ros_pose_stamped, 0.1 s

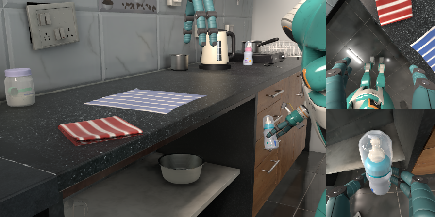R -87 -620 619, 64 -37 -67, -68 -68 -27, 45, tips 0 -34 145, 12 28 147, -12 27 147. L 435 -65 1053, 0 0 -100, 0 -100 0, 126, tips 0 75 145, 12 -74 147, -12 -74 147. Camera 682 699 1078, -21 -95 -22, -98 22 -1
right_pose: {position: {x: -0.0872, y: -0.6203, z: 0.6194}, orientation: {x: 0.823, y: -0.399, z: 0.404, w: 0.031}}
right_gripper: {position: 0.0446}
right_thumb: {thumb_x: 0.0000, thumb_y: -0.0342, thumb_z: 0.1454}
right_index: {index_x: 0.0115, index_y: 0.0278, index_z: 0.1466}
right_middle: {middle_x: -0.0115, middle_y: 0.0273, middle_z: 0.1467}
left_pose: {position: {x: 0.4345, y: -0.0646, z: 1.0532}, orientation: {x: 1.000, y: 0.001, z: 0.000, w: 0.000}}
left_gripper: {position: 0.1261}
left_thumb: {thumb_x: 0.0000, thumb_y: 0.0752, thumb_z: 0.1454}
left_index: {index_x: 0.0115, index_y: -0.0741, index_z: 0.1465}
left_middle: {middle_x: -0.0115, middle_y: -0.0741, middle_z: 0.1465}

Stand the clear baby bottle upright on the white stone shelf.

right_pose: {position: {x: -0.0526, y: -0.6379, z: 0.5863}, orientation: {x: 0.822, y: -0.410, z: 0.391, w: 0.059}}
right_gripper: {position: 0.0302}
right_thumb: {thumb_x: 0.0000, thumb_y: -0.0166, thumb_z: 0.1413}
right_index: {index_x: 0.0115, index_y: 0.0143, index_z: 0.1427}
right_middle: {middle_x: -0.0115, middle_y: 0.0133, middle_z: 0.1428}
left_pose: {position: {x: 0.4345, y: -0.0647, z: 1.0531}, orientation: {x: 1.000, y: 0.001, z: 0.000, w: 0.000}}
